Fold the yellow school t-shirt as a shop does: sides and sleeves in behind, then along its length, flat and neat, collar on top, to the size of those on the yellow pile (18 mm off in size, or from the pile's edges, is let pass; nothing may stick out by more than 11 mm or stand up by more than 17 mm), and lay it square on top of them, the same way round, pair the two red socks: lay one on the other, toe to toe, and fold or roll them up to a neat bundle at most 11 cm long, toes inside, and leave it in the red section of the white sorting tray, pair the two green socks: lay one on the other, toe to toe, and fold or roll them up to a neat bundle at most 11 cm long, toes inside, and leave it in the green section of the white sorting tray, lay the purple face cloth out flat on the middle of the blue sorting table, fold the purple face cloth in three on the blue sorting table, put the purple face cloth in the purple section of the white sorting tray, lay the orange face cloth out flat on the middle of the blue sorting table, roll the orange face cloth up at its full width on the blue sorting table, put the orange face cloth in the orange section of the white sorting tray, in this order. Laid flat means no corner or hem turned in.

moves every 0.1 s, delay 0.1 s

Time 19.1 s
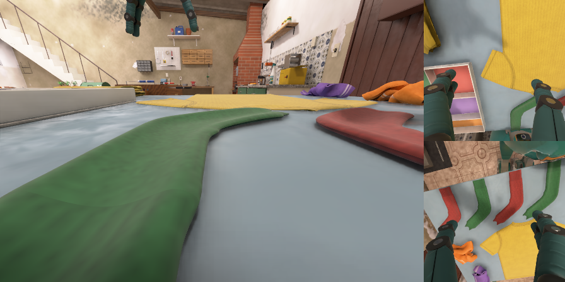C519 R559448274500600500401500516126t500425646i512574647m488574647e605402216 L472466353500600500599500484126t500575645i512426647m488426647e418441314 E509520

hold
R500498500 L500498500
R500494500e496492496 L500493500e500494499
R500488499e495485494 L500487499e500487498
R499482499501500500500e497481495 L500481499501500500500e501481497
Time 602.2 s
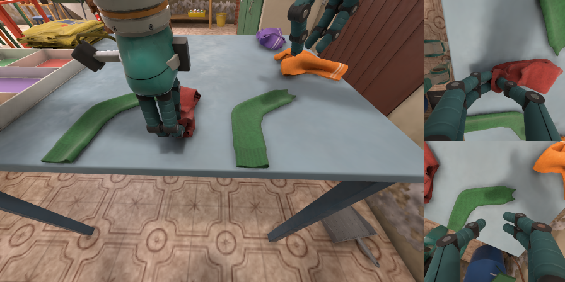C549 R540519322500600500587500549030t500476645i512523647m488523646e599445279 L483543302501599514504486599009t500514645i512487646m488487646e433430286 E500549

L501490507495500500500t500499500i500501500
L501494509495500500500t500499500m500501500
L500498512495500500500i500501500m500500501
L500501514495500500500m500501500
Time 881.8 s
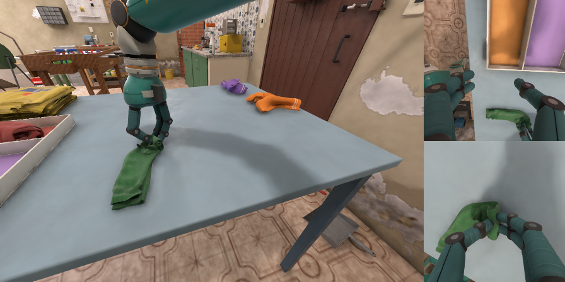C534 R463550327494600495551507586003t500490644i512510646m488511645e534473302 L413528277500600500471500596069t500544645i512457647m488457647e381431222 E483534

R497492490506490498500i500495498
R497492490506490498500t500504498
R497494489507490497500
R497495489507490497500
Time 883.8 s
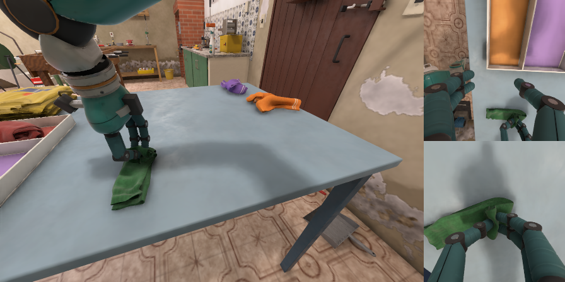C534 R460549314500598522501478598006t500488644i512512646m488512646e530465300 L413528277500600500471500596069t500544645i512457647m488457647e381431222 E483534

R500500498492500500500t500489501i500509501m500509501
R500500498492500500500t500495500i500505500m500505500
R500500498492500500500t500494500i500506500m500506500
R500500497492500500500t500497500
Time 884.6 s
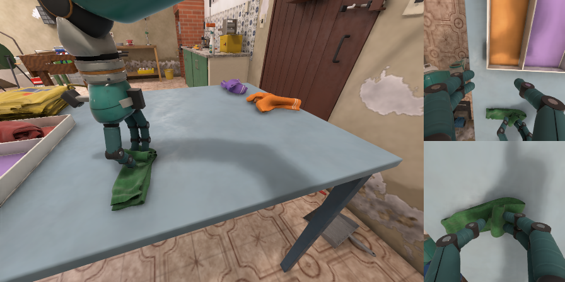C534 R460549311500600500500500600030t500476645i512523647m488523647e531469301 L413528277500600500471501596069t500544645i512457647m488457647e381431222 E483534

R500496494500500499500
R500494495
R499490497
R499486501
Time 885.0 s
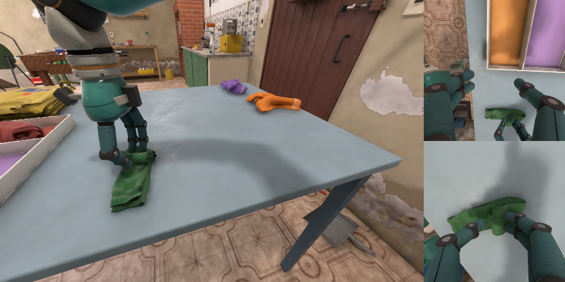C534 R460546309501600500500500600031t500475645i512524647m488524647e531467301 L413528277500600500471501596069t500544645i512457647m488457647e381431222 E483534

R500483507
R501483511
R501488509
hold
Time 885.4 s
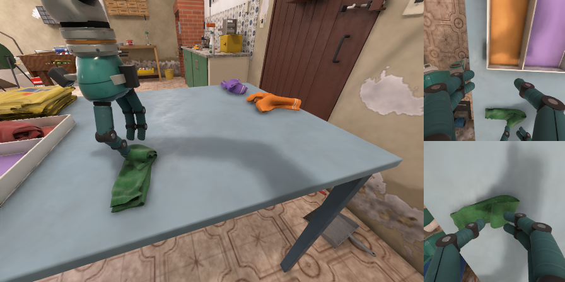C534 R460540312500600500500500600031t500475645i512524647m488524647e531464301 L413528277500600500471500596069t500544645i512457647m488457647e381431222 E483534

hold
hold
R501499502499501501500t500497500i500503500m500503500
R501498505497503501500
R502497511496505500500
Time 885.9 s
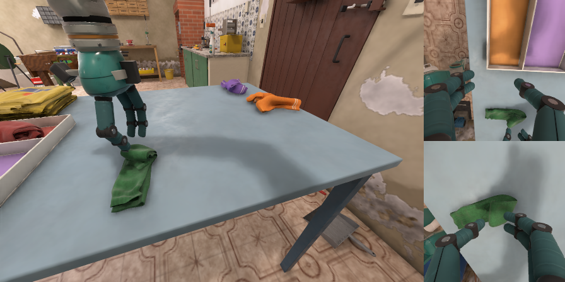C534 R460539314500600498503502600035t500473645i512525647m488525647e532464301 L413528277500600500471500596069t500544645i512457647m488457647e381431222 E483534

R501497514495507500500
R501496516494507501500
R501496515494507501500
R501496513495506501500
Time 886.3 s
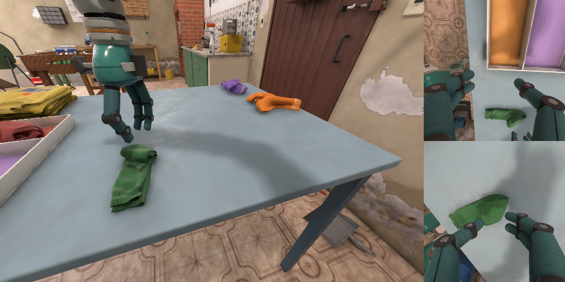C534 R461537320498599490513510599037t500473645i512526647m488526647e531466301 L413528277500600500471500596069t500544645i512457647m488457647e381431222 E483534

R501497510496505501500
R501498508497504500500
R500499506498503500500
hold
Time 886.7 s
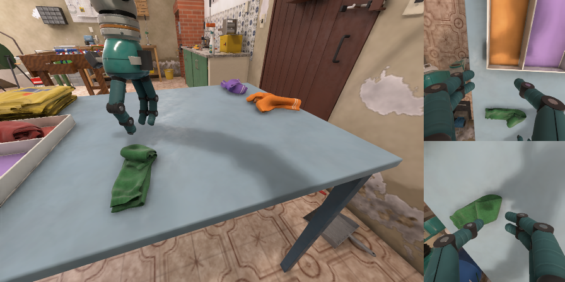C534 R461536323497599485519515597037t500473645i512526647m488526647e530467300 L413528277500600500471500596069t500544645i512457647m488457647e381431222 E483534

R500500501
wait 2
R499502500500501500500t500499500
R499505499499502500500
R499509498498503500500
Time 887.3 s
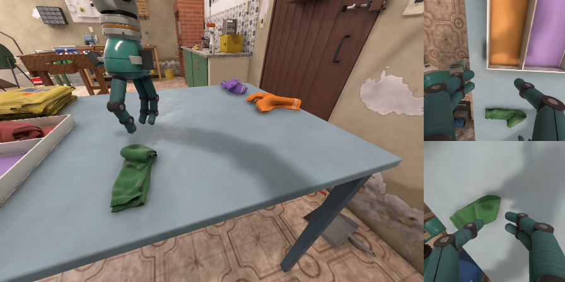C534 R461537323496599485520515597037t500472645i512526647m488526647e529468300 L413528277500600500471500596069t500544645i512457647m488457647e381431222 E483534

R498512499498504501500
R498512499497504501500
R499512498497504501500
R500511498498503500500
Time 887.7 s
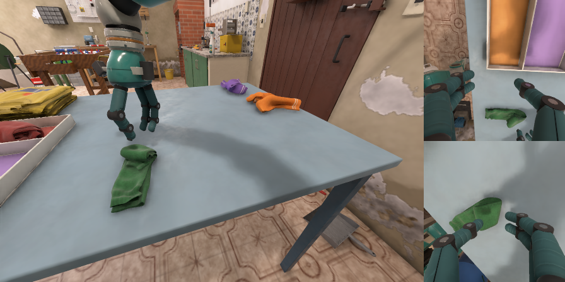C534 R460542323495598481525520595038t500472645i512526647m488526647e528472300 L413528277500600500471501596069t500544645i512457647m488457647e381431222 E483534

R500511498498502500500
R500512498
R501512499
R501511500
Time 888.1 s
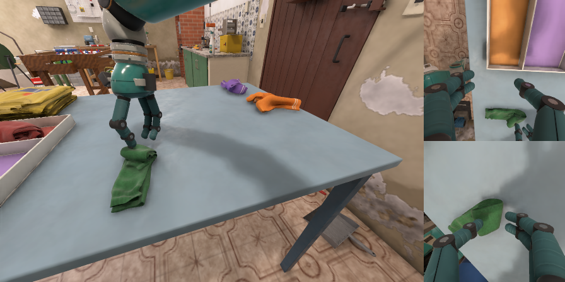C534 R460547322494598479527522594038t500472645i512526647m488526647e528475299 L413528277500600500471500596069t500544645i512457647m488457647e381431222 E483534

R500509501
R499507500
R499504500
hold
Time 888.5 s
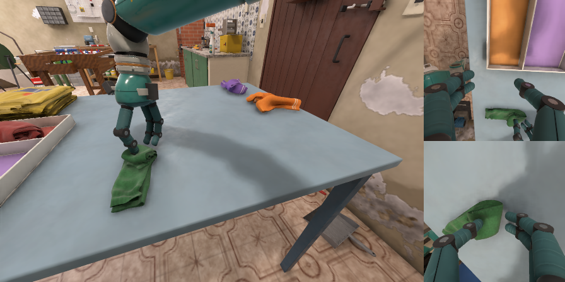C534 R460550322494598479527522594038t500472645i512526647m488526647e527476298 L413528277500600500471500596069t500544645i512457647m488457647e381431222 E483534

R500501500
hold
hold
hold
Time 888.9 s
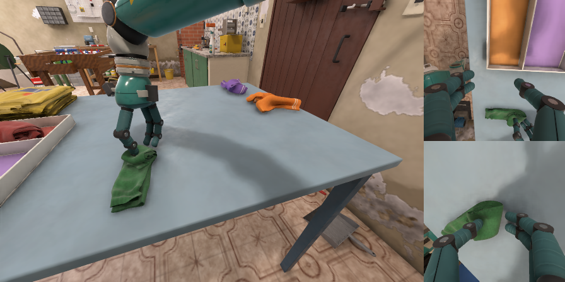C534 R460551322494598479527522594038t500472645i512526647m488526647e527477298 L413528277500600500471500596069t500544645i512457647m488457647e381431222 E483534

R500501500
hold
R500502500
R500502499
R500503499
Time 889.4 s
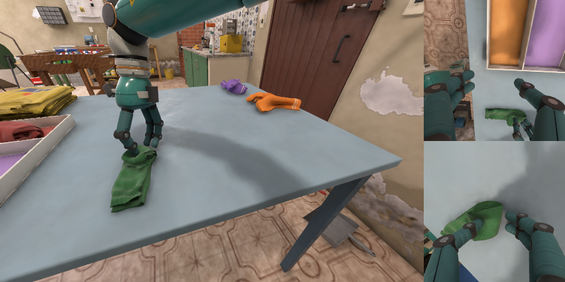C534 R460551322494598479527522594038t500472645i512526647m488526647e527477298 L413528277500600500471501596069t500544645i512457647m488457647e381431222 E483534

R500503500
hold
R499502500
hold
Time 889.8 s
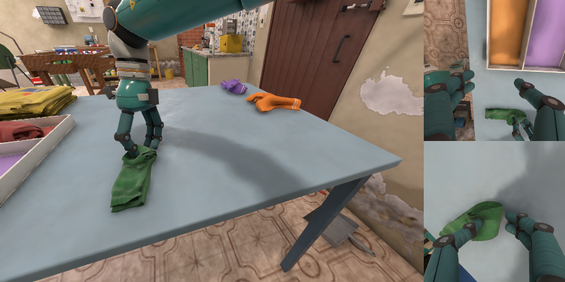C534 R460552322494598479527522594038t500472645i512526647m488526647e526478298 L413528277500600500471500596069t500544645i512457647m488457647e381431222 E483534

hold
R500501499t500503500i500498500m500498500
R500501499499500501500t500503499i500497499m500497499
R500502498498500501500t500506499i500495499m500495499
R500501498497501501500t500508498i500493498m500493498
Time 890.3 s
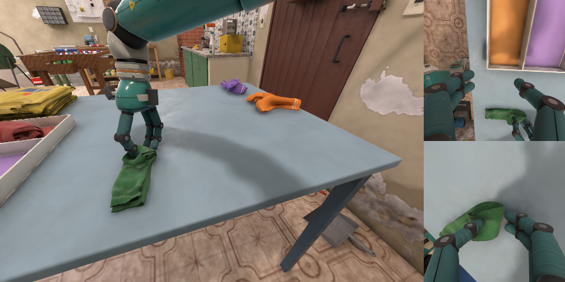C534 R460552321493597478527523594033t500474645i512524646m488524646e527478298 L413528277500600500471501596069t500544645i512457647m488457647e381431222 E483534

R499501498497501501500t500508498
R499501499497500501500t500506498i500495499m500495499
R500501498497499500500t500505499i500496500m500496500
R500501498497500500500
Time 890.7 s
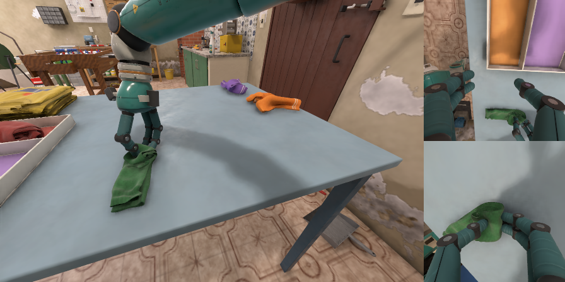C534 R459553320492596474527527592020t500481643i512518645m488518645e526479297 L413528277500600500471501596069t500544645i512457647m488457647e381431222 E483534

R499502498497500501500t500503500i500497500m500497500
R499502498497500501500t500503500i500497500m500497500
R499501498497500501500t500503500i500497500m500497500
R499501498497500501500t500503500i500497500m500497500
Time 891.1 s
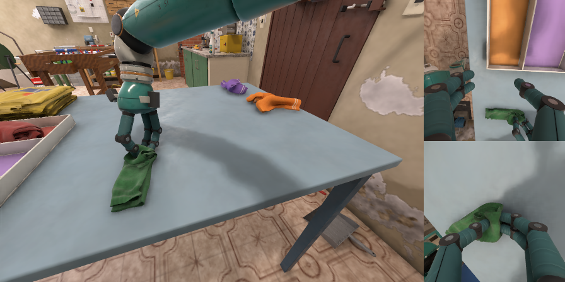C534 R459553320491595470527531591014t500484643i512515645m488515645e525480296 L413528277500600500471500596069t500544645i512457647m488457647e381431222 E483534

R499502497497500501500t500503500i500496500m500497500
Rt500504499i500496499m500497499
R500501498m500497499
R500501497t500504499i500497499m500497499
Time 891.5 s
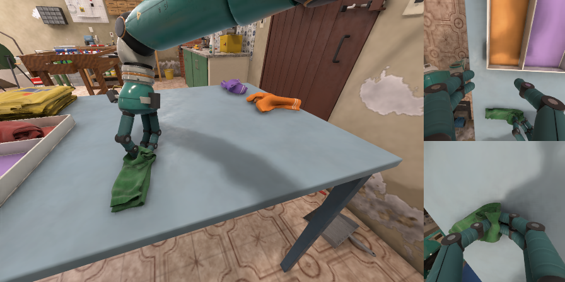C534 R459553319490594466526535590009t500487643i512513645m488513645e524481296 L413528277500600500471501596069t500544645i512457647m488457647e381431222 E483534

R499501497
Rm500497500
hold
R500502500i500497500
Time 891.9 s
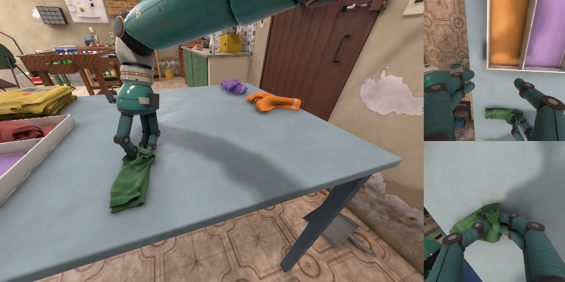C534 R459553318490594466527535590007t500488643i512512645m488511645e524481296 L413528277500600500471501596069t500544645i512457647m488457647e381431222 E483534

Ri500496499m500497499
Rt500503499
Rt500504499m500497499
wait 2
R500497499504497500500
R500493497507494500500
R501490495509494499500
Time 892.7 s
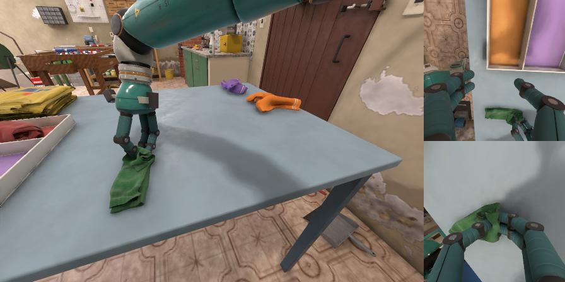C534 R459552317491595471523531592005t500488643i512511645m488511645e527479298 L413528277500600500471501596069t500544645i512457647m488457647e381431222 E483534

R501489493509494499500i500496499m500497499
R501489492509493500500
R501489491509493500500
R502490490509494500500
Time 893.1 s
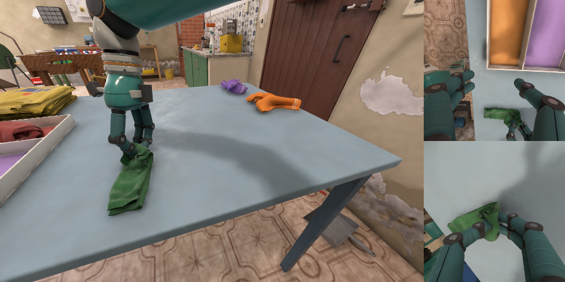C534 R459547314494598483514517598005t500489643i512510645m488510645e532473301 L413528277500600500471500596069t500544645i512457647m488457647e381431222 E483534

R502491488509494500500t500504499
R503493487508493499500
R503494487508493499500
R503496487508493500500m500497499
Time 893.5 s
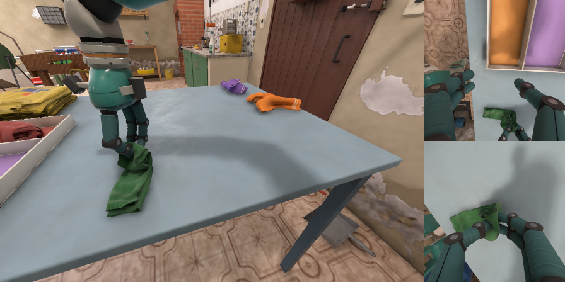C534 R460544309496600496504504600004t500489643i512510645m488510645e535467302 L413528277500600500471500596069t500544645i512457647m488457647e381431222 E483534

R503498487508493500500i500496499
R503500488509494499500
R503502488509494499500
R503504488509493500500t500504499
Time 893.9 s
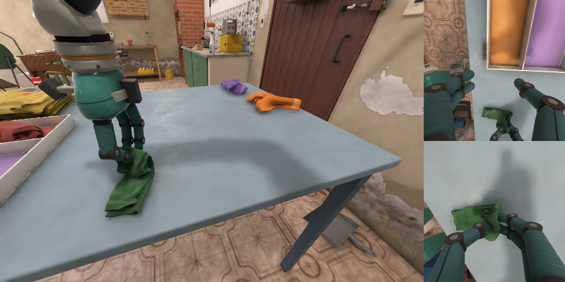C534 R462544304496600509494491599004t500489643i512510645m488510645e535463303 L413528277500600500471500596069t500544645i512457647m488457647e381431222 E483534

R503506489508493500500
R502507491508494500500m500496500
R501507492509494499500i500496499
R501508495509493499500t500504498m500496499
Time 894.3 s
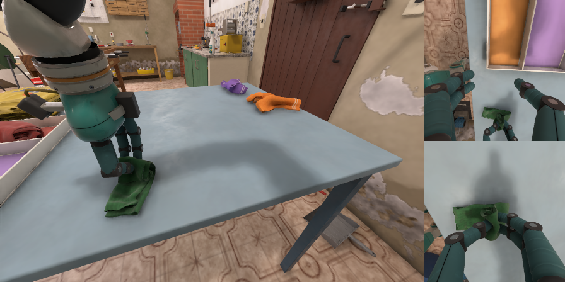C534 R462546301495598519486480597004t500489644i512510645m488510645e534462302 L413528277500600500471501596069t500544645i512457647m488457647e381431222 E483534

R501508497508494500500t500505498i500495498m500496498
R501506498505496500500m500496498
hold
hold
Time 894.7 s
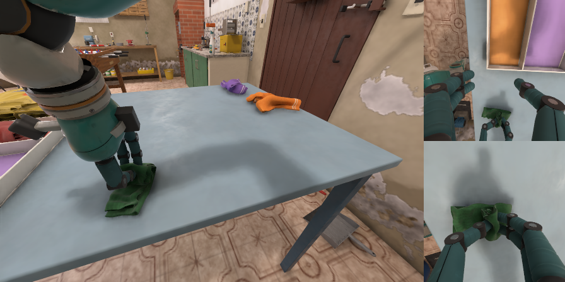C534 R463549300494596528479471593003t500489644i512510646m488509645e532462301 L413528277500600500471500596069t500544645i512457647m488457647e381431222 E483534

Ri500495499
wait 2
R500500500497500499500
R500500499494500499500t500503499i500497498m500498499
R501500498492500499500t500498501i500502500m500503501
R501500498492500498500t500494501i500506500m500506501
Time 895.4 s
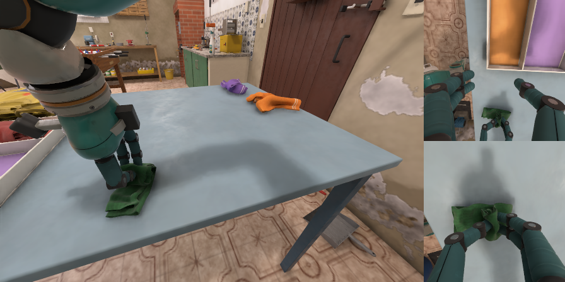C534 R463549299495597523478477595003t500489644i512510646m488509645e533463302 L413528277500600500471500596069t500544645i512457647m488457647e381431222 E483534

R500500497492500498500t500490501i500509501m500510501
R500500497492500498500t500493501i500507501m500507501
R500500497492500498500t500493500i500508500m500508500
R501500498493500498500t500496500i500505500m500504500
